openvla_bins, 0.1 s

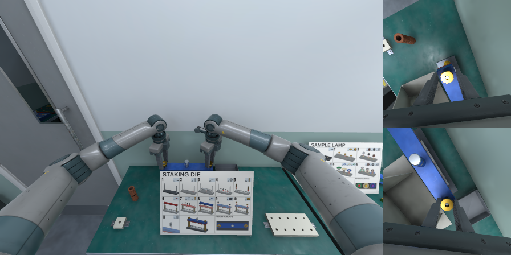R 100 199 739, 0 84 55, 65 -41 64, 32. L -157 201 743, 0 84 55, 27 -53 81, 50. Base. Camera 1553, 0 -84 -55

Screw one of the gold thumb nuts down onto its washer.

128 128 128 128 152 144 55 128 128 128 128 128 128 100 128 128 128
